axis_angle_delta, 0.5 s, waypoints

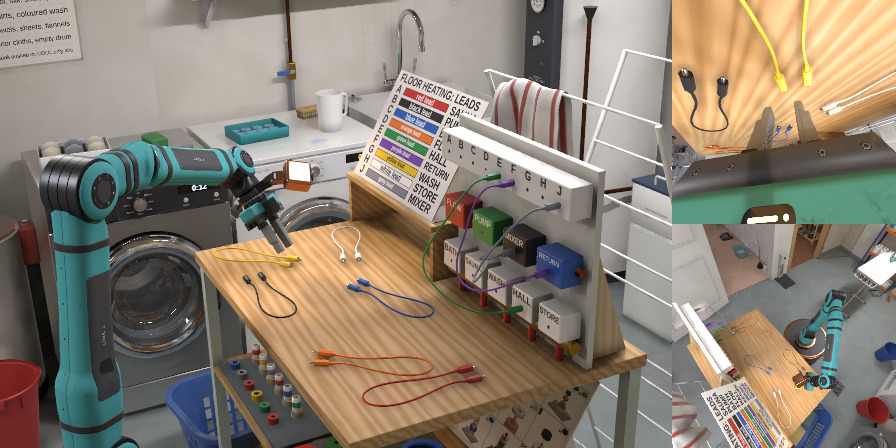R 640 191 59, 27 -50 -82, 88 48 0, 29. Camera -379 -1627 932, 50 78 -37, 83 -56 -4

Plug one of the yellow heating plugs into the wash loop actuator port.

position: -0.3 1.0 -4.5; rotation: -0.86 -0.50 0.13 19.6
